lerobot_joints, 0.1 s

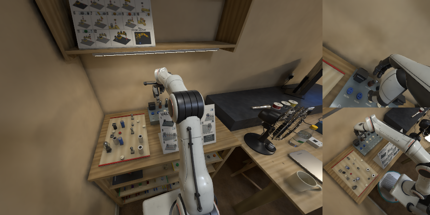R joints 5 31 71 -13 48 -13, 820 -49 1030, 0 -2 -100, 100 -8 0, 56, tips 21 27 176, 34 105 178, 9 105 178, -14 57 94, -30 56 84. Torso joints 465. Base. Camera 26 133 1545, 76 -21 -61, -27 -96 0
{"j1.pos": 5.0, "j2.pos": 31.1, "j3.pos": 70.7, "j4.pos": -13.5, "j5.pos": 47.9, "j6.pos": -12.7, "grip.pos": 41, "thumb_x.pos": 20.7, "thumb_y.pos": 27.4, "thumb_z.pos": 176.4, "index_x.pos": 34.1, "index_y.pos": 104.5, "index_z.pos": 177.6, "middle_x.pos": 9.3, "middle_y.pos": 105.2, "middle_z.pos": 177.5, "ring_x.pos": -14.4, "ring_y.pos": 57.3, "ring_z.pos": 93.6, "little_x.pos": -30.4, "little_y.pos": 55.5, "little_z.pos": 84.4, "t1.pos": 464.6, "forward.pos": 0.0, "left.pos": 0.0, "turn_left.pos": 0.0}

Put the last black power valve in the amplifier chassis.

{"j1.pos": 2.7, "j2.pos": 27.5, "j3.pos": 76.2, "j4.pos": -9.5, "j5.pos": 45.6, "j6.pos": -16.4, "grip.pos": 41, "thumb_x.pos": 20.9, "thumb_y.pos": 27.2, "thumb_z.pos": 176.1, "index_x.pos": 34.1, "index_y.pos": 104.4, "index_z.pos": 177.6, "middle_x.pos": 9.4, "middle_y.pos": 105.2, "middle_z.pos": 177.6, "ring_x.pos": -14.4, "ring_y.pos": 57.3, "ring_z.pos": 93.7, "little_x.pos": -30.2, "little_y.pos": 55.6, "little_z.pos": 84.1, "t1.pos": 464.6, "forward.pos": -0.1, "left.pos": 0.1, "turn_left.pos": 0.0}
